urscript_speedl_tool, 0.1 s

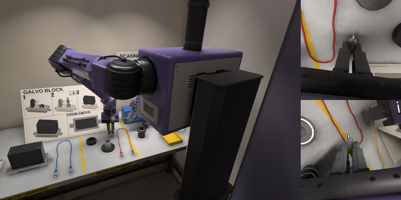R -97 539 920, -46 85 -26, -88 -46 4, 12. L -206 593 856, 0 100 0, -97 0 -22, 13. Base. Camera 627, 2 41 91, 100 -5 0

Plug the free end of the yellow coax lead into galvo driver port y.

speedl(in_tool([0.000, 0.000, 0.000, 0.00, 0.00, 0.00]), a=5) # right
rq_move(255) # right
speedl(in_tool([-0.001, -0.003, -0.129, 0.00, 0.00, 0.00]), a=5) # left
rq_move(254) # left
set_base([0.000, 0.000, 0.00])
